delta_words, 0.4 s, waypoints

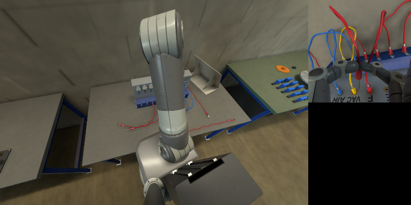R 165 703 523, 10 99 5, -99 9 7, 0, tips 0 -14 158, 30 117 163, 0 9 161, -30 118 163. Base. Head -24 56. Camera 1698, 0 83 55, 100 0 0

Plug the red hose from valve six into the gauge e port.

R left 55 down 34 away 37 tipaway 2 ccw 15 tipright 1t500509495i500499500m500485491r500494504 B500500500
